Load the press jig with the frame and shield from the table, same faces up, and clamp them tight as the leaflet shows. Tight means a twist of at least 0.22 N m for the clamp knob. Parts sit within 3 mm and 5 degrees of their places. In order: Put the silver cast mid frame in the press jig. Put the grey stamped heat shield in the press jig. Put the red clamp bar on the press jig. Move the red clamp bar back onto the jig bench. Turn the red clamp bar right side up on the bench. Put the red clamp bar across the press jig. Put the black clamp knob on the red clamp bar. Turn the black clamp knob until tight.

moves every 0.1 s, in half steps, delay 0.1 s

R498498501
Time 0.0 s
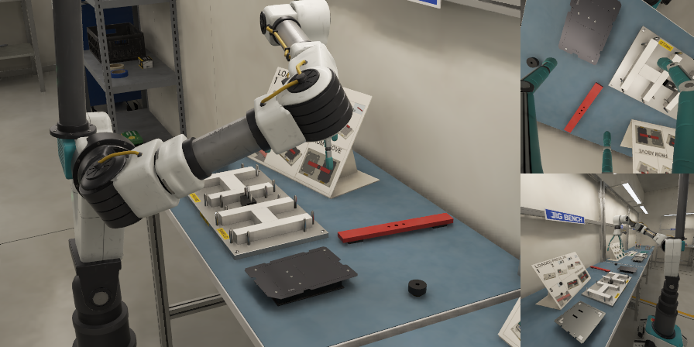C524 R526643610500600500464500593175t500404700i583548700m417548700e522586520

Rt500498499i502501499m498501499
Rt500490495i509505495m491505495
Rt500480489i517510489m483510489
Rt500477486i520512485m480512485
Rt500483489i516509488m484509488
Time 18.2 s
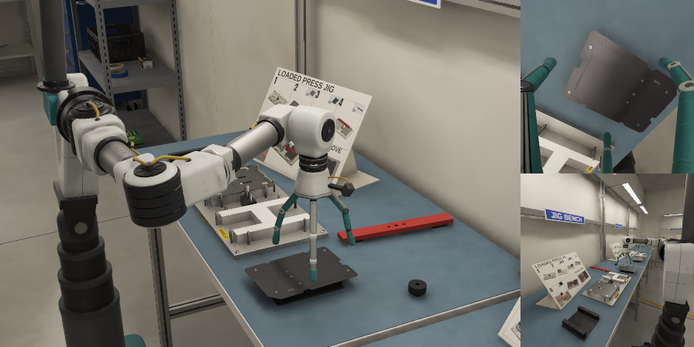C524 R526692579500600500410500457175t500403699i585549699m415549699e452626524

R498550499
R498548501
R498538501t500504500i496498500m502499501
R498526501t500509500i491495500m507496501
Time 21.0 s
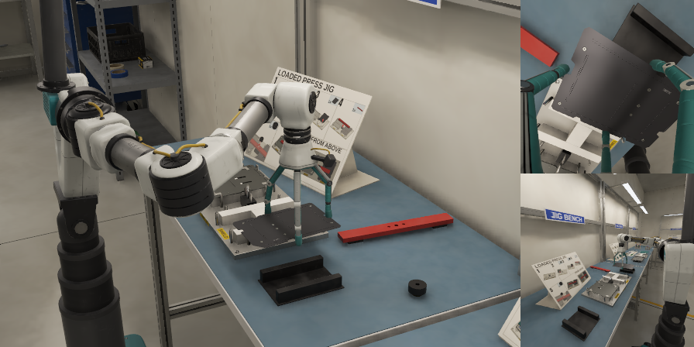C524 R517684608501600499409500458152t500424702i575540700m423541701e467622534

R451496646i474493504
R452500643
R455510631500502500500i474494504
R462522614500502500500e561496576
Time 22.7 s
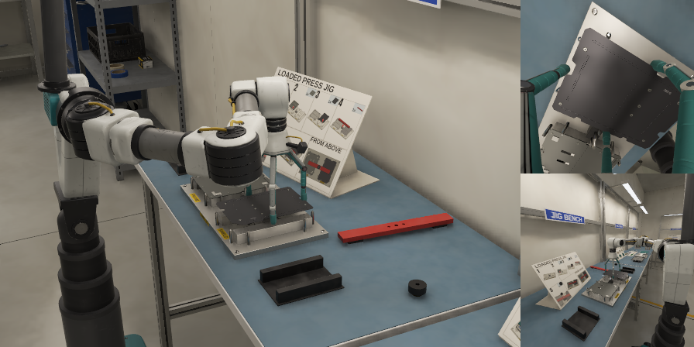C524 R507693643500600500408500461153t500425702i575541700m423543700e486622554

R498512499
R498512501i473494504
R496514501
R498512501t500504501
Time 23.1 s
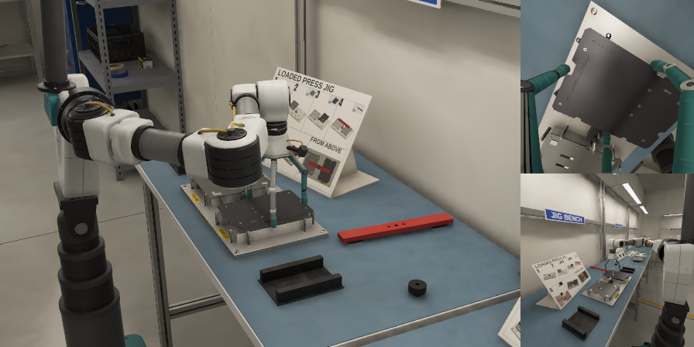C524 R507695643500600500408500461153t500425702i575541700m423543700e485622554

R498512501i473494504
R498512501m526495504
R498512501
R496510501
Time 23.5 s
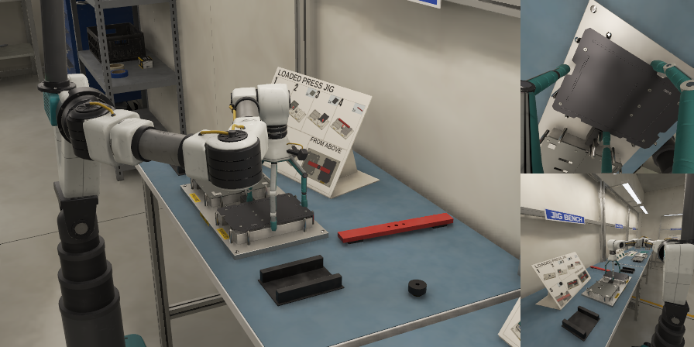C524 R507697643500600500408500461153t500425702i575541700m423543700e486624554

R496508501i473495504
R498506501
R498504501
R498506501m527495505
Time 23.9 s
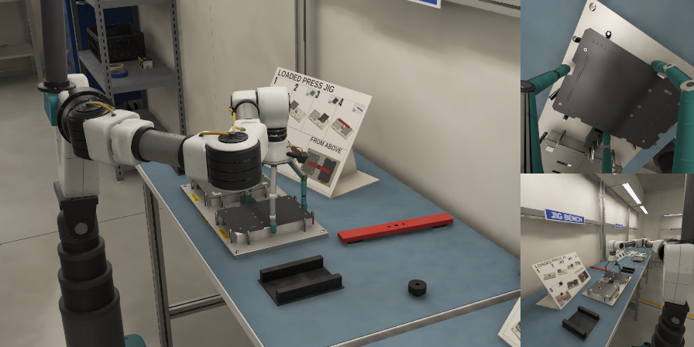C524 R507699643500600500408500461153t500425702i574542700m423543700e486624554

hold
R498498501
R498496501
Rt499503501
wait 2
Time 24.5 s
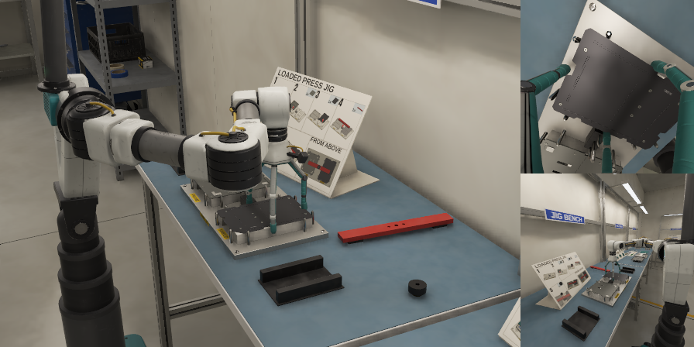C524 R507698643500600500408500461153t500425703i574542700m423544700e486624554

hold
R494498498t500502500i484497503m516497503
R493498496t500501500i497499501m503499501
R489498495t500499500i501500500m499500500
R487498493t500499500i501501500m499501500
R486498492t500499500i501502500m499502500
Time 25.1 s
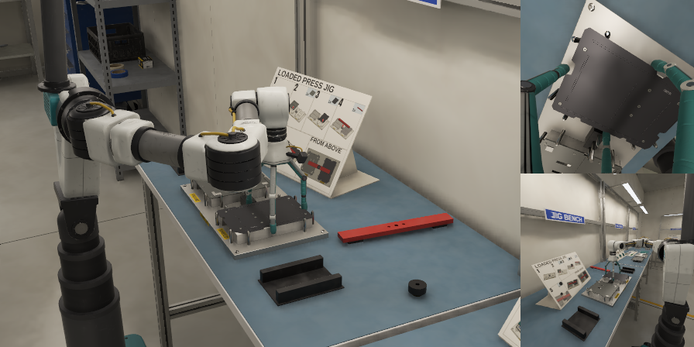C524 R506698643500600500408500461156t500422702i576541700m421542700e485624553

R486494492t500499501i502502500m498504500
R487474494t500493500i504503500m496507499
R495448497500502500500t500490499m495508499
R513418497500510500500t500489498i502502500
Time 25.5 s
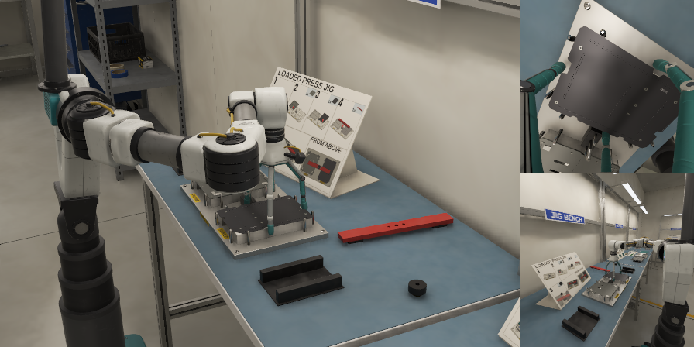C524 R505697641500600500408500461169t500414702i580545700m418547700e484623552

R536406497500522500500t500495498i498500500m502499500
R572416494500542500500t500507499i493497500m509494500
R601440492500560500500t500510500i491495500m510493500e511478520
R625464489500574500500t500511499i491495499m509494499e518486527
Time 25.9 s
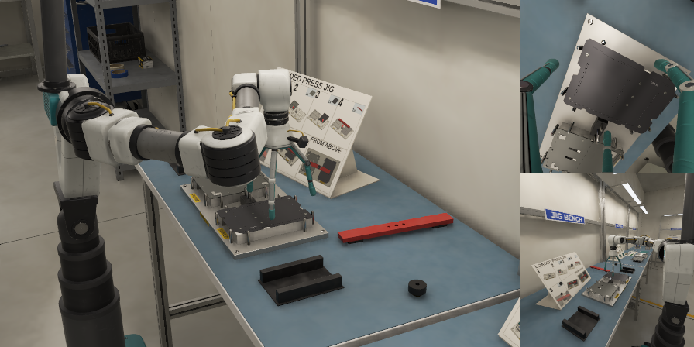C524 R511685641500600500404500474163t500413700i575544700m423545700e485619554

R638482487498580499500t500511499i491495499m510494499e522490535
R644492486498584499500t500511500i491495500m510494500e526496542
R644494486498584499500t500512500i490494500m511494500e528496549
R644498486501584498500t500513500i489494500m512494500e531500554
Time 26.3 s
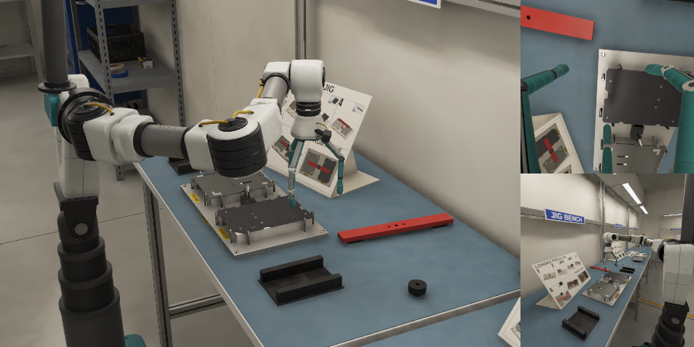C524 R532682639499600500401499515134t500427699i564537700m435537699e489618560

R644498486501584498500t500512500i490494500m511494500e532498560
R644498486499584498500t500512500i490494500m511494500e536498574
R644496486499584498500t500512500i490494500m511493500e536500582
R642504486499584498500t500512500i490494500m511494500e539500595
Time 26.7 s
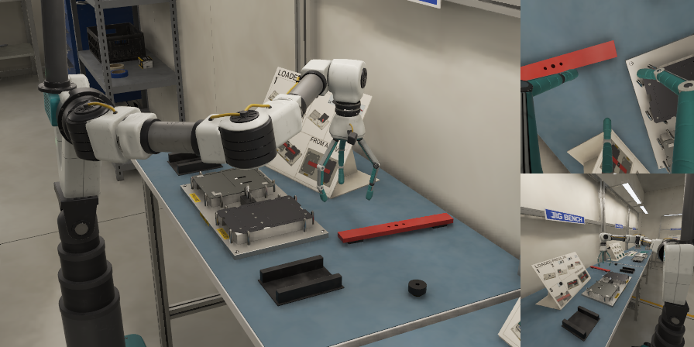C524 R555682637499600500417499556102t500444699i550529700m450529699e494617570

R636516486499582496500t500512500i490494500m511494500
R613538488499578496500t500505500i491495500m505497500
R583556491499570496500t500505500i496498500m504497500
R549566494499558498500t500502500
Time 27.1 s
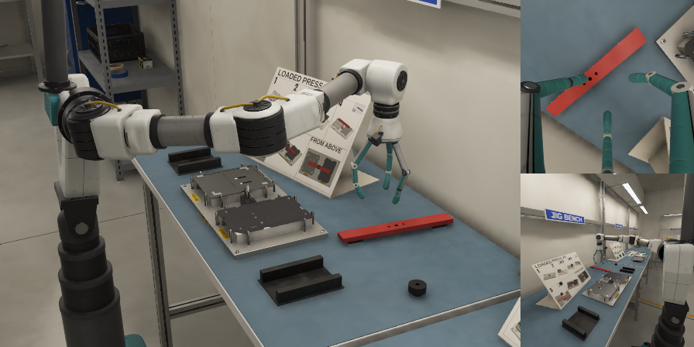C524 R575685635499600500448499586076t500456699i538522700m461523699e499619584

R525562498499544498500t500507499i494496499m508495499
R508544500499528498500t500501500i498499500m502499500
R499524502t500505500i494496500m505497500
Rt500498501i502501501m498501501
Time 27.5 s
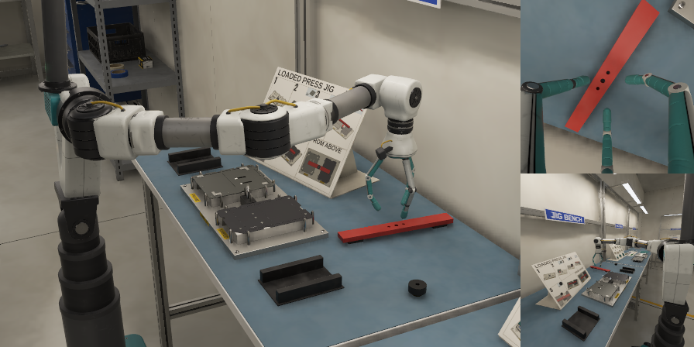C524 R580694634499600500469500595066t500460699i535520699m466519699e500622587

Ri502501500
Rt500497500
Rm499501500
hold
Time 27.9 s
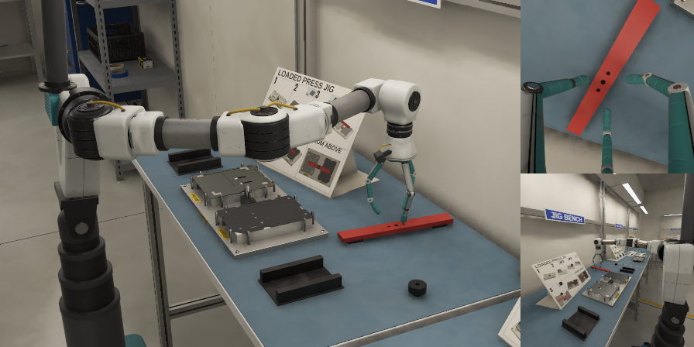C524 R580695634500600500471500596070t500459699i536521699m464521700e500623587

hold
hold
R496496501
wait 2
R494516498
R492536498
R492552498
R494552498t500503500i498499500m502499500e503522505
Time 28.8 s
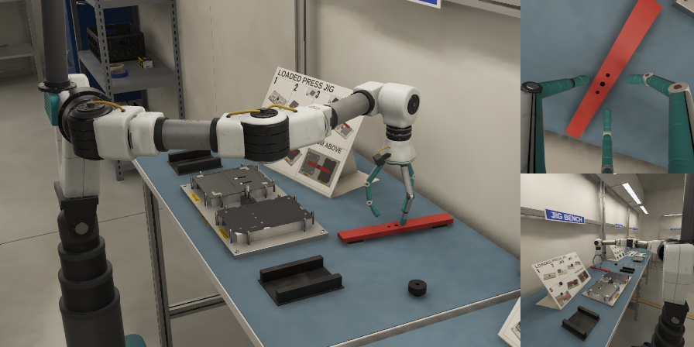C524 R580699634500600500471500596070t500459699i536521699m464521700e500625586

R496538499t500508500i493496500m507496500
R498522499t500512500i490494500m510494500
Rt500512500i490494500m511494500
Rt500505500i495497500m505497500
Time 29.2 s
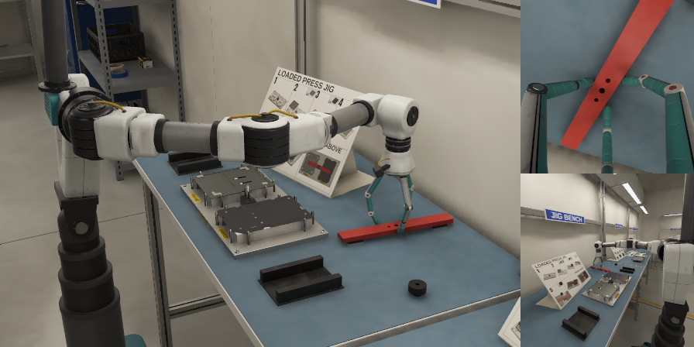C524 R580704633500600500471500596049t500469700i527515699m474515700e500626586

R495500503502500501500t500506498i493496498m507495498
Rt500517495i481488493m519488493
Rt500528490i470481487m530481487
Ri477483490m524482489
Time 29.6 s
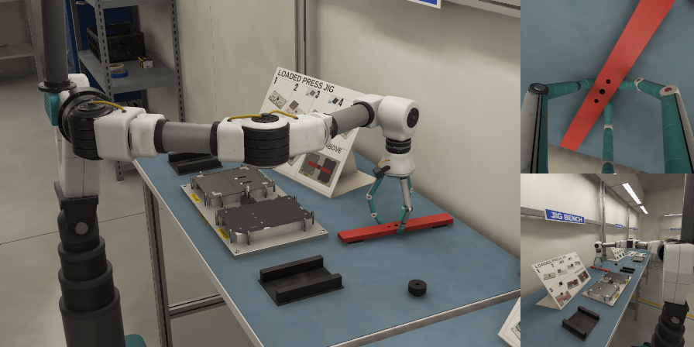C524 R580705633500600500471500596032t500470699i514513696m487513696e500626586

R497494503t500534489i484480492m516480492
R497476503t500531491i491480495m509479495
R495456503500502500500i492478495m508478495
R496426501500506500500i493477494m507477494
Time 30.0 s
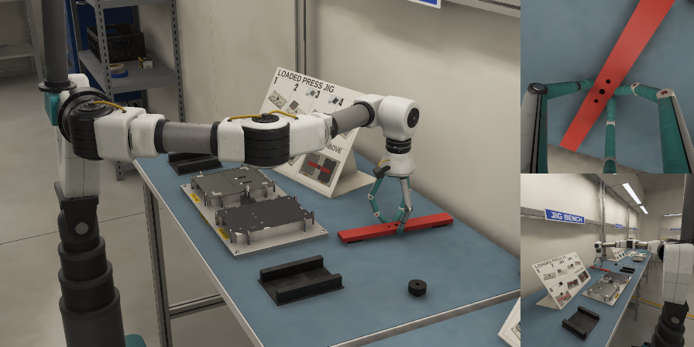C524 R580703634500600500471499596028t500470698i510513696m491513696e500626586

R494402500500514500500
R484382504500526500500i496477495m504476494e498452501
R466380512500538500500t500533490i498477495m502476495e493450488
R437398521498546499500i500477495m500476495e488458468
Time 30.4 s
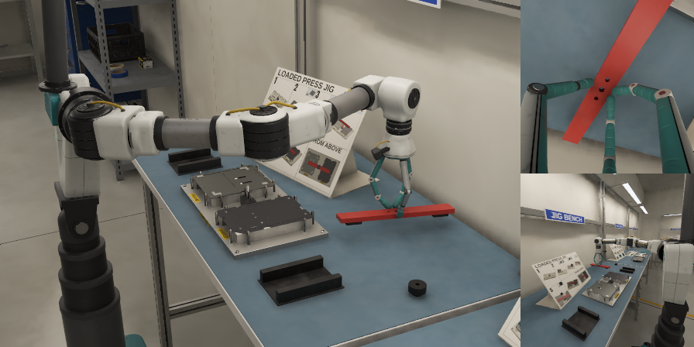C524 R578688634500600501481499598026t500469699i508511696m493511696e499619585

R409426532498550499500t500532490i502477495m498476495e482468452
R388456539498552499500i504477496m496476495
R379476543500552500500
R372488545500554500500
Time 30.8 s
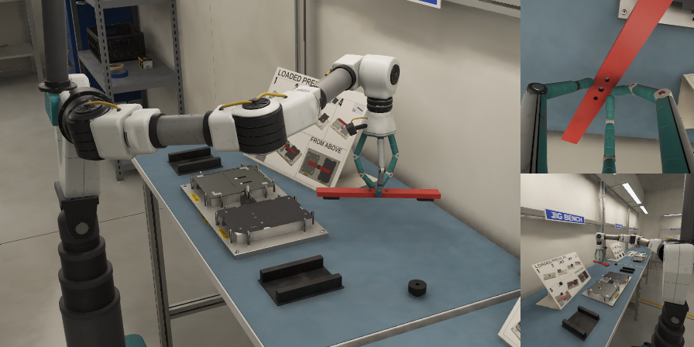C524 R566680638501600500504500600026t500468699i508510696m492510696e497615579

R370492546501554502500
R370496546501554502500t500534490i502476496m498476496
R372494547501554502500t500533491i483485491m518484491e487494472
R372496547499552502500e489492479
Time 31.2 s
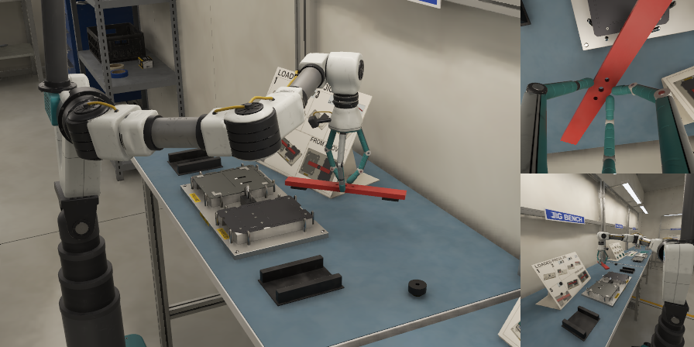C524 R545679646501600500535499594026t500469699i508511696m492511696e494615570

R372494547499552502500e491488485
R370496546499552502500t500527492i488483492m512483492
R372496547499554502500t500523494i494485495m506485494
R370496546499554502500t500520495i498488497m502487496
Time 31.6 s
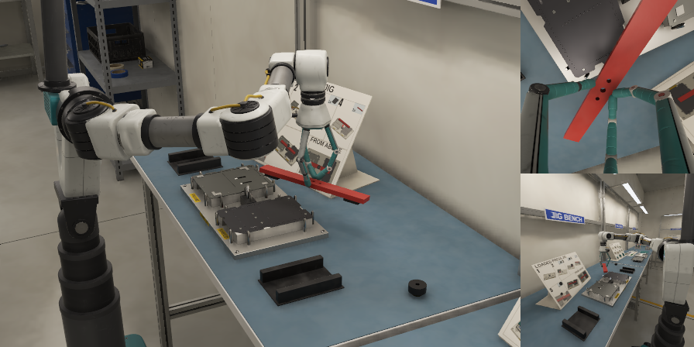C524 R526679653501600500559500580025t500471699i505514695m496514696e492613568

R372496547499554502500t500518496i500489498m499488498
R372494547500554500500t500517496i502490498m498489498
R372496545502552501500i502490499e504482518
R377500542502550501500m499490498
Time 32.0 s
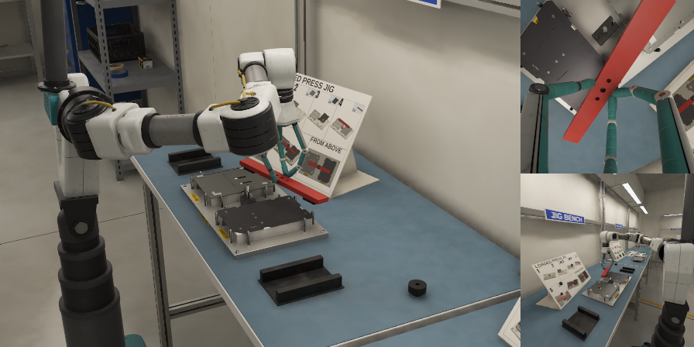C524 R507679660501600500580499561023t500474698i508516696m493506694e493611570

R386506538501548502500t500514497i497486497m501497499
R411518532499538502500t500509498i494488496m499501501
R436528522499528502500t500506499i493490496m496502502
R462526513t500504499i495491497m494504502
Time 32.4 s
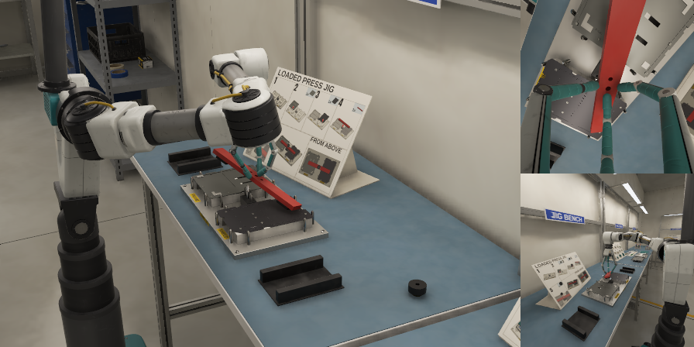C524 R492682665501600500591499542023t500478698i517516699m492504695e495610574

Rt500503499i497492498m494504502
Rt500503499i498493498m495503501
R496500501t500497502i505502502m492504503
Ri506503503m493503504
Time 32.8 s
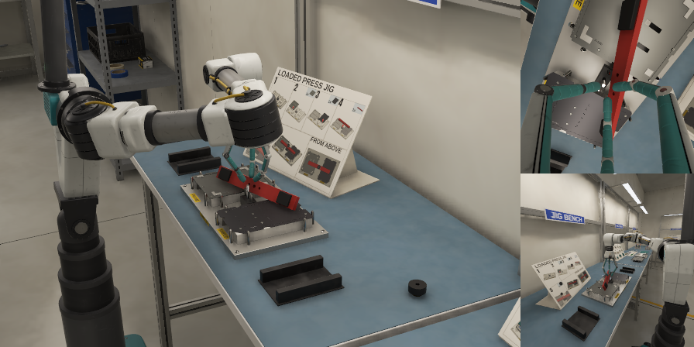C524 R490684666500600500592500539025t500480698i516509697m485509697e495610575

R498500501t500497502m495503503
hold
hold
R499498502500472500500t500496500i503502500m497502500
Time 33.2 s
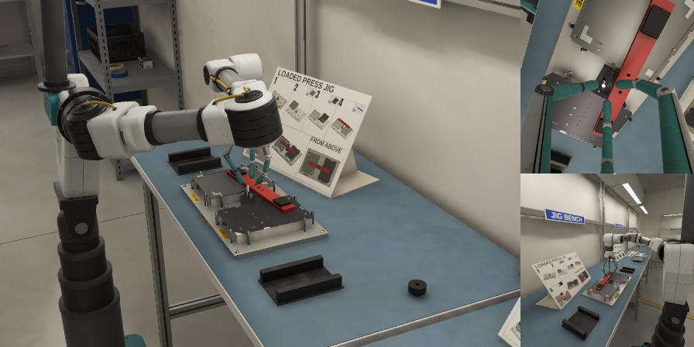C524 R490684666500600500592500539034t500477700i520512700m480512700e495611575

R499498504500444500500t500491500i508505500m492505500
R501498504500420500500t500486500i512507500m488507500
R500498506500410500500t500486500i512507500m488507500
R500498506500406500500e501510502
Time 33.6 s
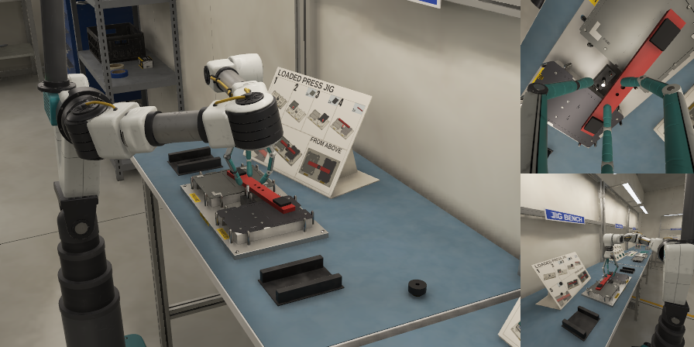C524 R490684666500600500574500567061t500462700i532518700m468519700e495612575

R500498506500404500500
R500498506500404500500
R500498506500404500500
R500498506500404500500e502510501
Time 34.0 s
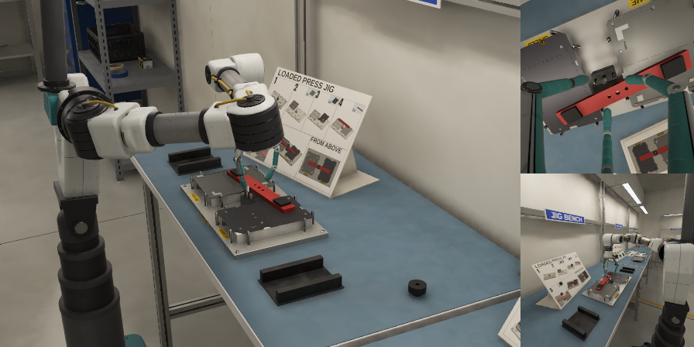C524 R491684667500600500533500594069t500458700i535520700m465521700e496614576

R500498506500404500500
R500498506501404498500
R500498506501404498500
R500498506501404498500e501506498
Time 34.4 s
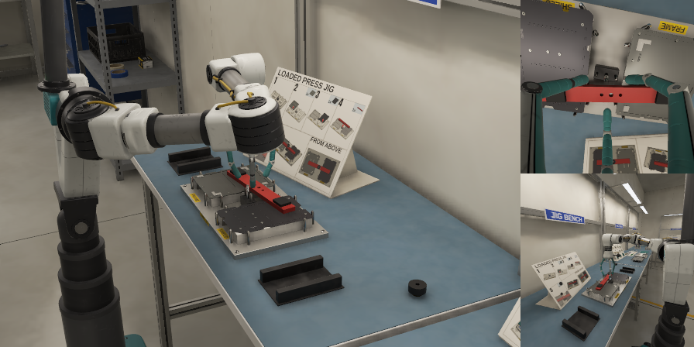C524 R491684668500600500483500599069t500458700i535520700m465521700e496615577

R500498506500402500500
R502498507500404500500
R502498507500404500500
R502498507500404500500
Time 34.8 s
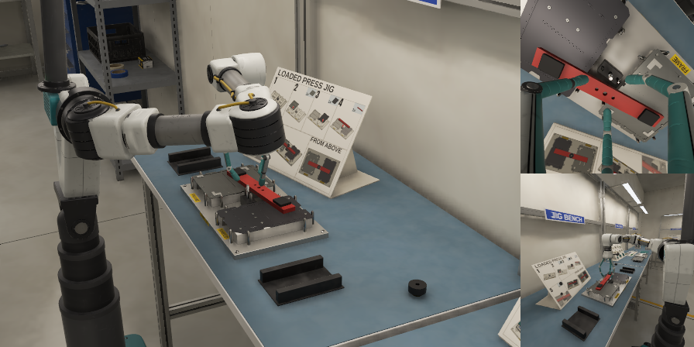C524 R492684669499600500437499578069t500458700i535520700m465521700e497616578

R500498506501404498500e501508504
R500498506501404498500
R500498506501404498500
R500498506500404500500
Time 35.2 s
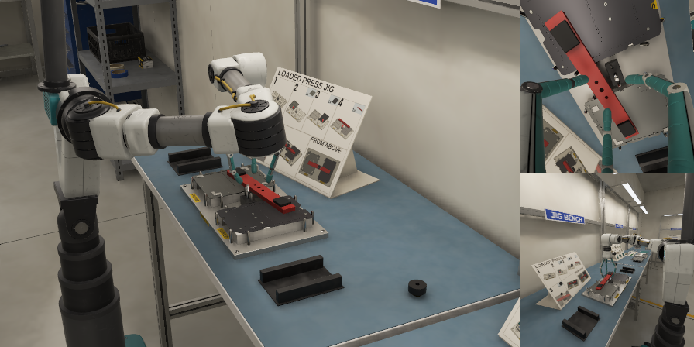C524 R492684670500600500407500538069t500458700i535520700m465521700e497617578

R500498506498404499500
R500498506498404499500e502506501
R500498506500404500500
R500498506500404500500
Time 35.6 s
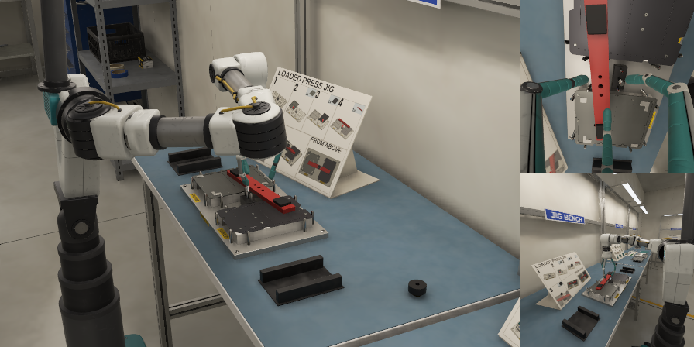C524 R493684670500600500401500488069t500458700i535520700m465521700e498618580

R500498506500408500500
R499498504500432500500
R499498502501458498500
R498498501
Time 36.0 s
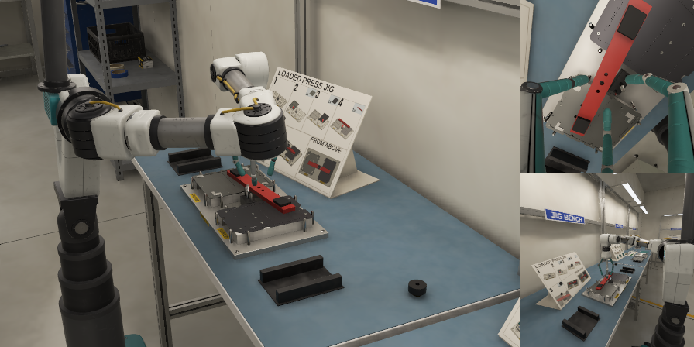C524 R493684671500600500413499450069t500458700i535520700m465521700e498619580

hold
hold
R498498501500500500500
R498500501
R498510499
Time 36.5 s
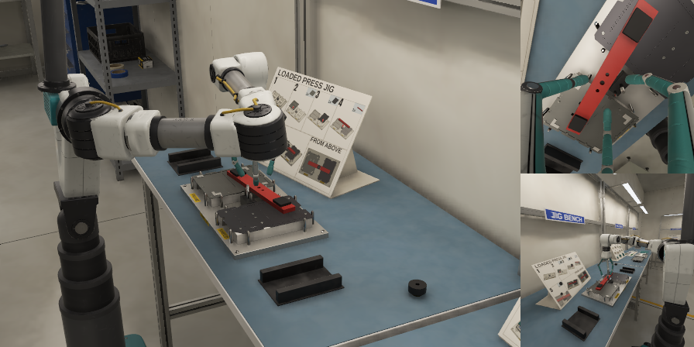C524 R493684671500600500415500447069t500458700i535520700m465521700e498620580

R498524499500502500500
R499538498
R498546499e498520491
R498544499
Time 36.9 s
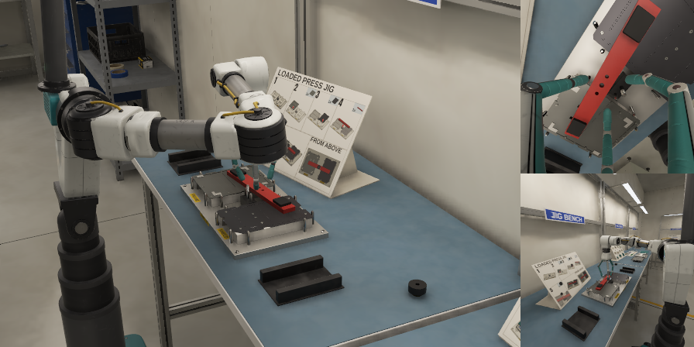C524 R494689671500600500414500448069t500458700i535520700m465521700e498622580

R498536501t500503500i497499500m503498500
R498524501t500508500i493496500m508495500
R498514501t500512500i489494500m511494500
Rt500512500i489494500m511494500
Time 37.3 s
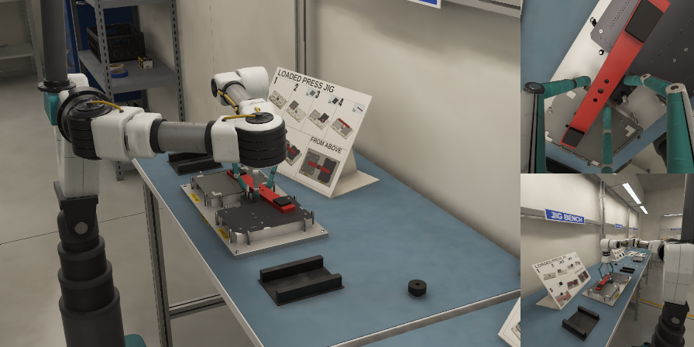C524 R494694671500600500414500448053t500466700i529517700m472516700e498624580

Rt500501499i498499499m502499499
Rt500507498i492495497m509494497
Rt500518494i481487492m520487492
Rt500528492i469481488m531481487
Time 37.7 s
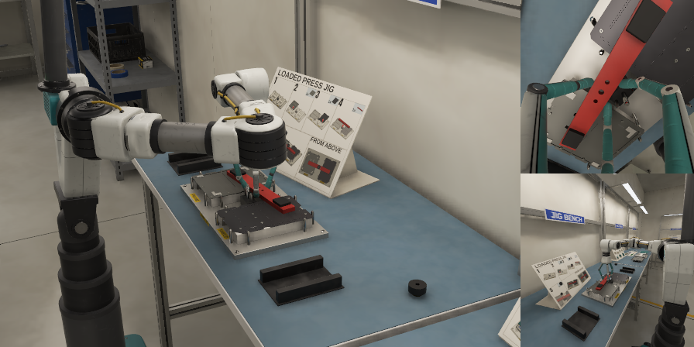C524 R494695671500600500414500448038t500469699i519513697m482513698e498624580

Rt500528491i477483490m524482489
R498494501t500533490i484481492m516480492
R498478499t500530491i492480495m508479495
R499458498i493479495m507478495
